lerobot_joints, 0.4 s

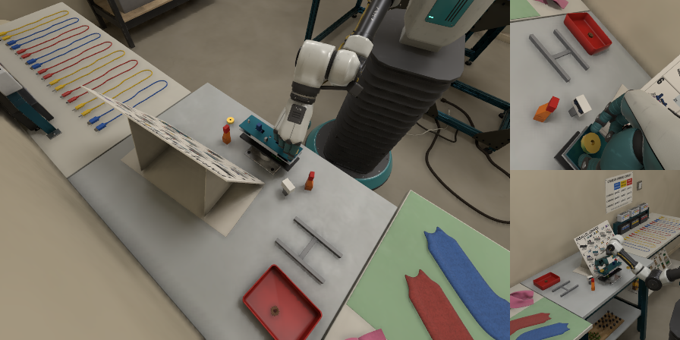R joints 57 5 79 7 -95 -1, 664 -258 112, -6 3 -100, 100 2 -5, 18, tips 15 24 124, 16 70 125, 6 43 72, -10 40 62, -21 39 58. Torso joints 249. Base. Camera 1043 -207 630, -46 -20 -87, -43 90 2
{"j1.pos": 57.1, "j2.pos": 4.9, "j3.pos": 79.1, "j4.pos": 6.8, "j5.pos": -95.5, "j6.pos": -0.8, "grip.pos": 19, "thumb_x.pos": 15.1, "thumb_y.pos": 23.7, "thumb_z.pos": 124.0, "index_x.pos": 15.6, "index_y.pos": 69.8, "index_z.pos": 125.2, "middle_x.pos": 6.2, "middle_y.pos": 43.2, "middle_z.pos": 72.2, "ring_x.pos": -9.8, "ring_y.pos": 40.0, "ring_z.pos": 61.9, "little_x.pos": -21.2, "little_y.pos": 38.8, "little_z.pos": 57.5, "t1.pos": 248.8, "forward.pos": 0.0, "left.pos": 0.0, "turn_left.pos": 0.0}

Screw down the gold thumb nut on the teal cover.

{"j1.pos": 64.7, "j2.pos": 13.3, "j3.pos": 66.5, "j4.pos": 38.2, "j5.pos": -100.0, "j6.pos": -37.5, "grip.pos": 14, "thumb_x.pos": 15.2, "thumb_y.pos": 25.3, "thumb_z.pos": 124.1, "index_x.pos": 14.6, "index_y.pos": 65.7, "index_z.pos": 125.2, "middle_x.pos": 6.2, "middle_y.pos": 43.2, "middle_z.pos": 74.8, "ring_x.pos": -9.8, "ring_y.pos": 40.0, "ring_z.pos": 66.2, "little_x.pos": -21.1, "little_y.pos": 38.8, "little_z.pos": 59.9, "t1.pos": 248.9, "forward.pos": -0.1, "left.pos": 0.0, "turn_left.pos": 0.0}
